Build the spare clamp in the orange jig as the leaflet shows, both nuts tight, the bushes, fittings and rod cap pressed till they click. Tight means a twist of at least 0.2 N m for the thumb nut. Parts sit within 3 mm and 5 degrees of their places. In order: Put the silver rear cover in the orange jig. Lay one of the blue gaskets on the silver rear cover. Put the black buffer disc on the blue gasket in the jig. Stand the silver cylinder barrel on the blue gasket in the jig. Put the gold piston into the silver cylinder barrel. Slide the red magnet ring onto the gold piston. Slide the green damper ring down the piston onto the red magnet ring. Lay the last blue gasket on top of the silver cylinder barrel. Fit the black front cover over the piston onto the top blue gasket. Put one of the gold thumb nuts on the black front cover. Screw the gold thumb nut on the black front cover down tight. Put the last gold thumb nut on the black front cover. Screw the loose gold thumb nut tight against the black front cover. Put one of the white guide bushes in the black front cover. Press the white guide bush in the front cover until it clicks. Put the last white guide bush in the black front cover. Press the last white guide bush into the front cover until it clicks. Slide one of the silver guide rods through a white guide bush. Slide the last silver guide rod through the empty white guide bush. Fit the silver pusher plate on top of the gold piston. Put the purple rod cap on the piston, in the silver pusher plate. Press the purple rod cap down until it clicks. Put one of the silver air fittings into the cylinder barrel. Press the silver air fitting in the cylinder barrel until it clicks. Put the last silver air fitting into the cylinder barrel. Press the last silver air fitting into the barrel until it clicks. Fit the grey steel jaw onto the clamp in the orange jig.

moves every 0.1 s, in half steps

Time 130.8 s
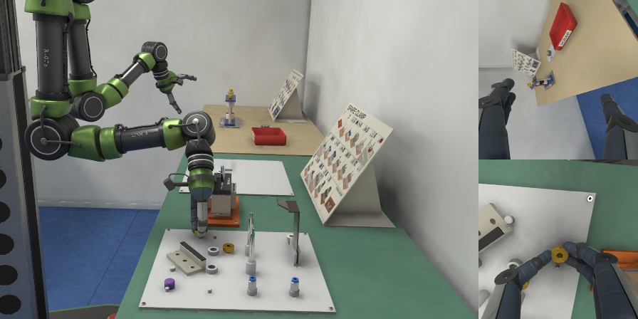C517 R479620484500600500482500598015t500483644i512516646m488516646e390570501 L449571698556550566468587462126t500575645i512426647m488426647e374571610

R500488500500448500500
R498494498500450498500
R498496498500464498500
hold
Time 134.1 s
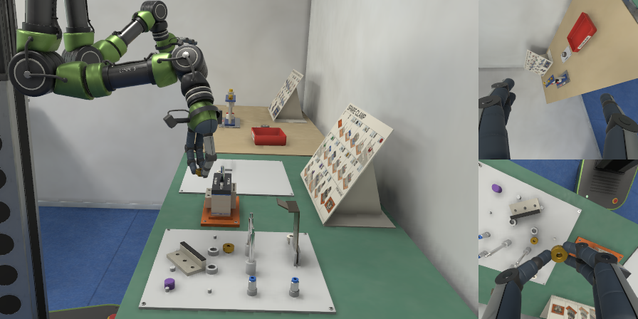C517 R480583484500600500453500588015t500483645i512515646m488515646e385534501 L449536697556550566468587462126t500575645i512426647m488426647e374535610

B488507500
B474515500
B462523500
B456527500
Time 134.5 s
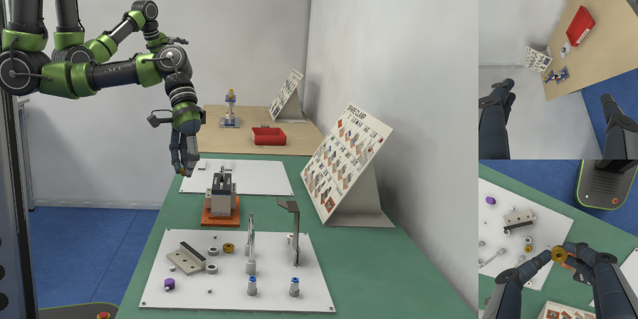C517 R467583487500600500453500588015t500483645i512515646m488515646e374534505 L436535701556550566467587463126t500575645i512426647m488426647e363535613

B455527500
B460523500
B471517500
B486509500
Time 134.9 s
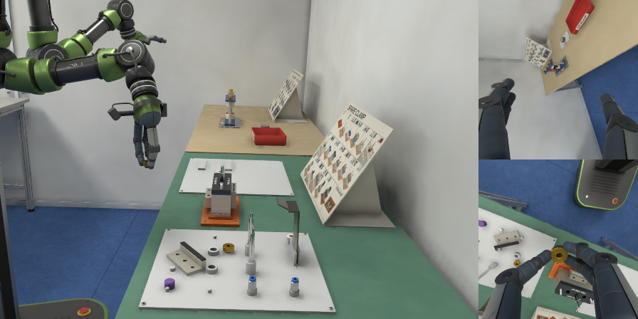C517 R448582493501600499453501588015t500483645i512515646m488515646e356534510 L417535707557549566469587462126t500575645i512426647m488426647e345535619

hold
hold
hold
hold
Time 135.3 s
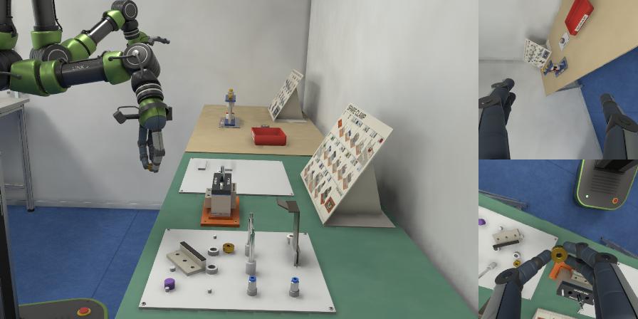C517 R451583492500600500453500588015t500483645i512515646m488515646e355534510 L420536706556550566467587462126t500575645i512426647m488426647e344535619

L486496503
hold
hold
hold
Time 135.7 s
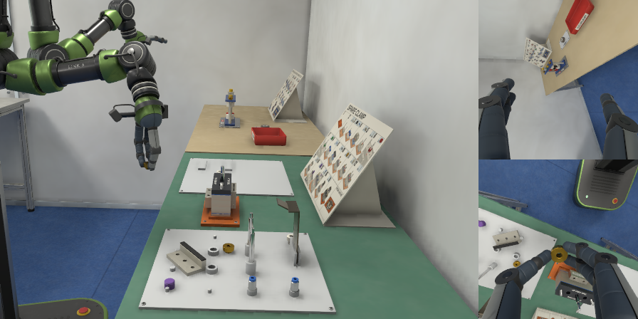C517 R448582493500600500453500588015t500483645i512515646m488515646e355534510 L418535707556550566468587462126t500575645i512426647m488426647e344535619

hold
hold
hold
hold
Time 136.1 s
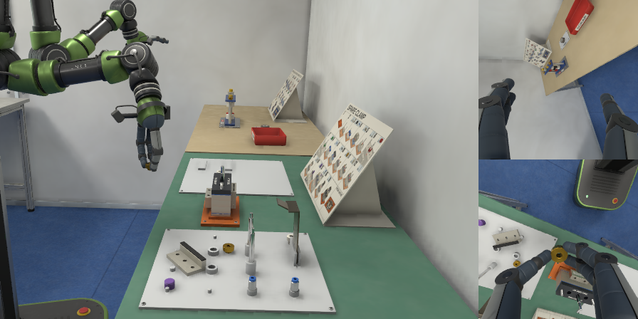C517 R449583493500600500453500588015t500483645i512515646m488515646e355534510 L419535706556550566468587462126t500575645i512426647m488426647e344535619

R512500520500488500500
R534504541500474500500
R559508568500456500500
R575510588500444500500
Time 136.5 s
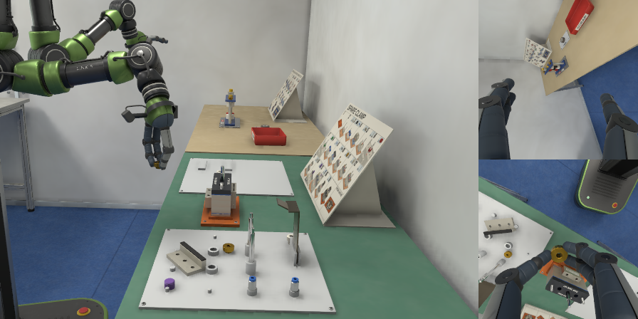C517 R455584500500600500440500580015t500483645i512515646m488515646e358534510 L418535706556550566468587462126t500575645i512426647m488426647e344535619

R583512601500438500500
R588512604502434500500
R588512606502432500500
R588510606502432498500
